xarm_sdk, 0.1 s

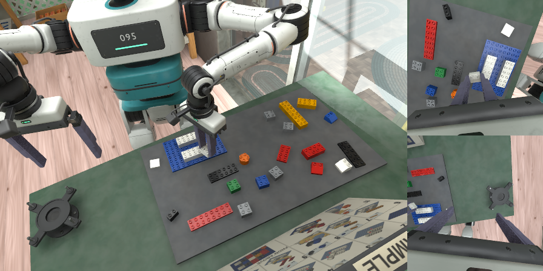R 495 -154 237, 0 0 -100, 0 -100 0, 128. L 420 181 76, 1 -1 -100, -79 -62 0, 31. Base. Camera 895 177 718, -64 0 -77, 13 99 -10
right.set_servo_cartesian([494.7, -154.3, 236.6, -179.9, 0.0, -0.1])
right.set_gripper_position(850)
left.set_servo_cartesian([420.2, 180.5, 76.3, -179.9, -0.5, -51.9])
left.set_gripper_position(203)
base.move(0.0, 0.0, 0.0)

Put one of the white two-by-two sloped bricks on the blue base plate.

right.set_servo_cartesian([494.6, -154.4, 236.8, -179.9, 0.0, -0.1])
left.set_servo_cartesian([387.3, 200.9, 74.7, -179.8, 0.0, -70.1])
left.set_gripper_position(138)
base.move(-0.1, 0.0, 0.0)
